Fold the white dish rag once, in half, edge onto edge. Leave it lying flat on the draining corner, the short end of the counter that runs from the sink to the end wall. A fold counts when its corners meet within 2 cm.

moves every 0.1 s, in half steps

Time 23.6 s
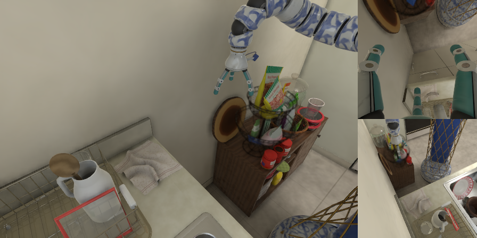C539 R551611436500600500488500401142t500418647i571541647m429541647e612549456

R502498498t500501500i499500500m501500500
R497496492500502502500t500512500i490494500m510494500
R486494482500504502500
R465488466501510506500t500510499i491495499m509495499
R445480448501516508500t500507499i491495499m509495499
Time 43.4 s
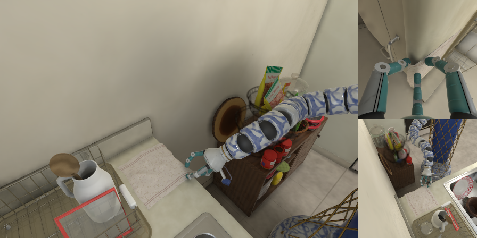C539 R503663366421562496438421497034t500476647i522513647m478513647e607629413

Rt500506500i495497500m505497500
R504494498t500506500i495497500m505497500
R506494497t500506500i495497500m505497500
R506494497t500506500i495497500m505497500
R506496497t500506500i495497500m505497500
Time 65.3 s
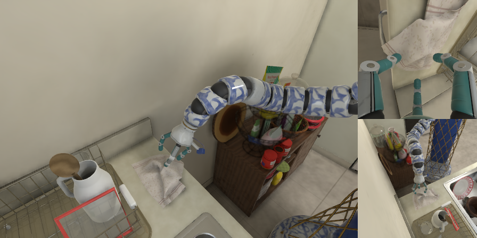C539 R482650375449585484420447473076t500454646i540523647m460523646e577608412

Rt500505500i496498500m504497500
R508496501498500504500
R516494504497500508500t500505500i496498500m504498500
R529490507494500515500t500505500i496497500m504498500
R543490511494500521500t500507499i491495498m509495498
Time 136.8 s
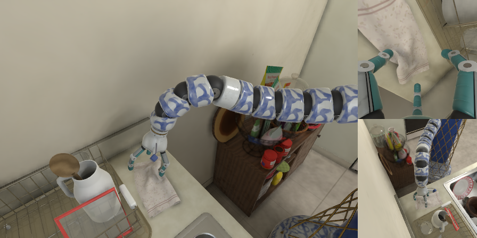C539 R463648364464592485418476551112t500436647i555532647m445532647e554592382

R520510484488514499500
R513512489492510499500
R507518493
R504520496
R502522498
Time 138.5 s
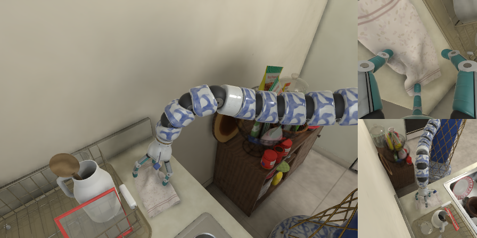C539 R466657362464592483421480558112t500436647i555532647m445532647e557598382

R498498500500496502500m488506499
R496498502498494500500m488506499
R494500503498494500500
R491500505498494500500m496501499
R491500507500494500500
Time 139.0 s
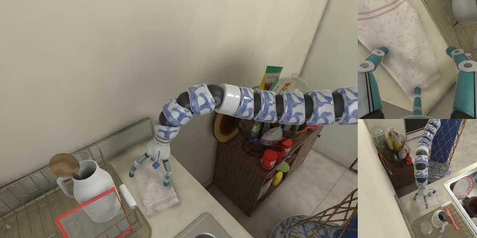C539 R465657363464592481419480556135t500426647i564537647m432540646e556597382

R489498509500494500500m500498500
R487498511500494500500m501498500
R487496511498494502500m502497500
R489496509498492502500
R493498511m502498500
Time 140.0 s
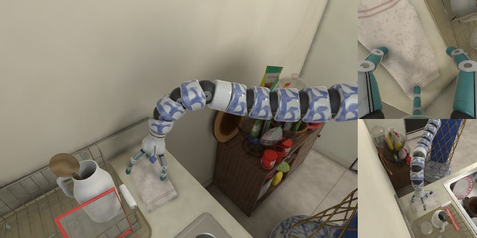C539 R460657367466591479415480549132t500426647i564537647m436537647e551594384

hold
R500498502
R497498508m501500500
R494500517500498500500
R489498525500496500500
R487498531500494500500m499500499
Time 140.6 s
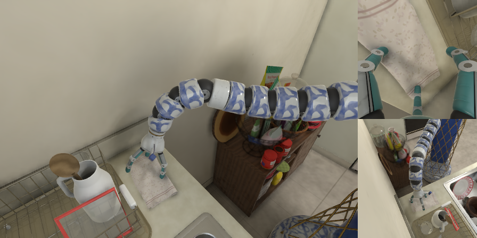C539 R459657370466592478415480548131t500426647i564537647m438537647e550593385

R484498535500494500500
R484498537500494500500
R486498533
R491498525500496502500m499500500
R494496517
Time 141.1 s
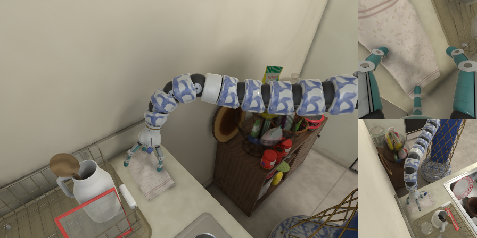C539 R456657377467592477413480545131t500426647i564537647m437537646e546589388

R497498510
R498498504m499500500
R500498500500500500500
hold
hold
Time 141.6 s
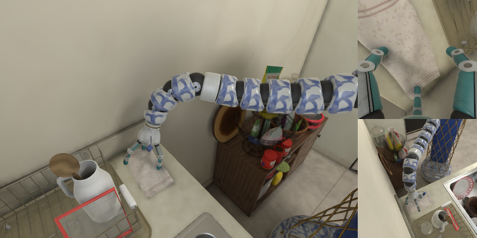C539 R455657379467591477413480544132t500426647i564537647m436537646e545589389

R502490498
R502480498m499499500
R502466498
R508454499m501500500
R522444498502498500500m501500500
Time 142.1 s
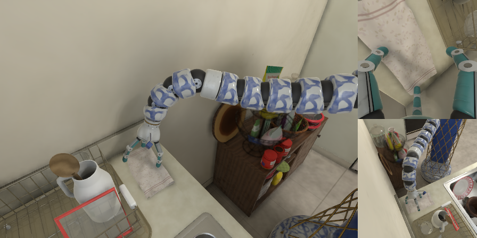C539 R455652379467591477413479544132t500426647i564537647m435537646e546587390

R538438498504496500500
R555438498506494501500
R570446501508494499500
R578446500510492501500e553502548
R589446499510490499500e560492557
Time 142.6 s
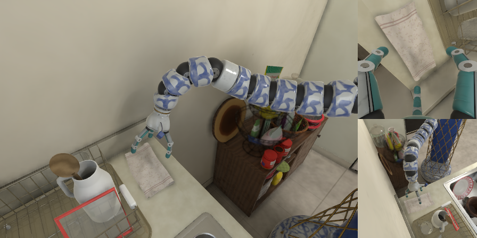C539 R467639380466592481412476540131t500426647i564537647m436537646e556588398

R597448498510490499500
R605456499512490499500
R611462500512488499500
R615470498512488499500
R613472498510488497500
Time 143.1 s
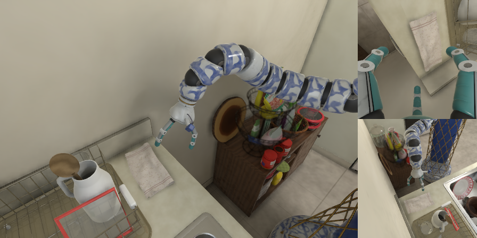C539 R490629380465593488410470531131t500426647i564537647m436537646e571585414

R611478500510490497500
R597480500510490497500
R574484500506492497500
R546488499504494496500
R524492499
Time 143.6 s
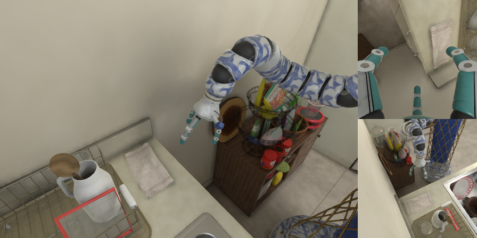C539 R509626380466594493408468522131t500426647i564537647m436537646e580582424

hold
hold
hold
Re494520499
Re494520499
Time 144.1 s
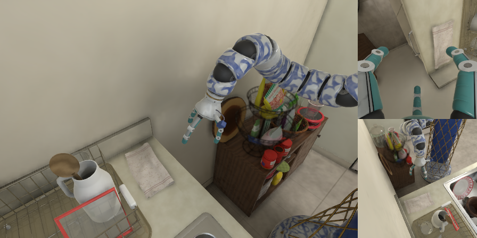C539 R510625381467594493407469522131t500426647i564537647m436537646e580581425

hold
hold
hold
R502500496500500500500
hold
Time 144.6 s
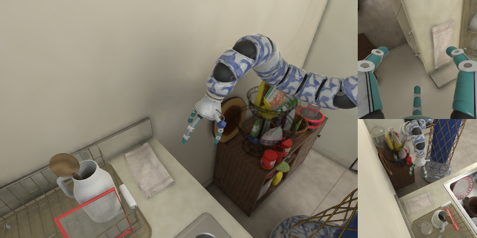C539 R510625381467594492407469522131t500426647i564537647m436537646e579584425

hold
hold
hold
hold
hold
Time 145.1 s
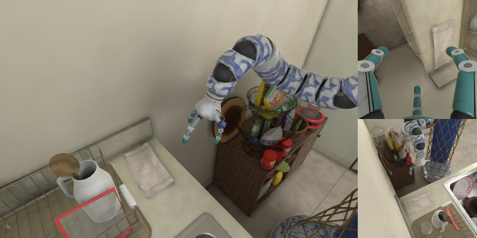C539 R510625381467594492407469522131t500426647i564537647m436537646e579584425

done
